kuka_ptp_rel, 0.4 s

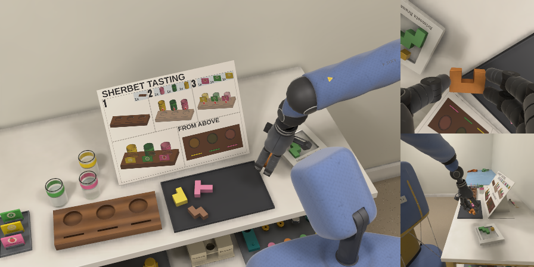R joints 128 17 -107 128 -60 6 50, 594 90 94, 28 17 -95, -86 49 -17, 49, tips 0 -36 177, 15 35 178, -15 35 178. Torso joints 455. Base. Camera -583 230 1389, 70 4 -71, 0 -100 -5

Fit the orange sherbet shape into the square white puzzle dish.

PTP_REL {A1 -1.45, A2 3.44, A3 -0.64, A4 -2.19, A5 -2.46, A6 1.34, A7 29.07}
GRIP(34.1)
